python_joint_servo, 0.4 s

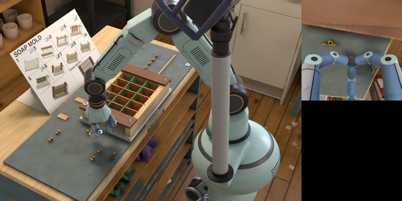R joints -30 24 111 -7 39 -124, 382 229 69, 0 -1 -100, -94 35 -1, 16, tips 0 -16 132, 13 8 133, -14 8 132. Torso joints 280. Base. Camera -285 1069 1168, 35 -66 -66, -88 -48 1
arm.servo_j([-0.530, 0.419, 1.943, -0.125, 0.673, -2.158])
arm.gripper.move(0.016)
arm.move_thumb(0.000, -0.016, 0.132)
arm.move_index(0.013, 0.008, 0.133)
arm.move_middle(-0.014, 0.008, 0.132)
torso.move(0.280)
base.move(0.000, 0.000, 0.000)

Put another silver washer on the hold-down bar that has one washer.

arm.servo_j([-0.465, 0.132, 2.173, -0.097, 0.730, -2.249])
arm.gripper.move(0.001)
arm.move_thumb(0.000, -0.014, 0.131)
arm.move_index(0.009, 0.005, 0.130)
arm.move_middle(-0.010, 0.006, 0.130)
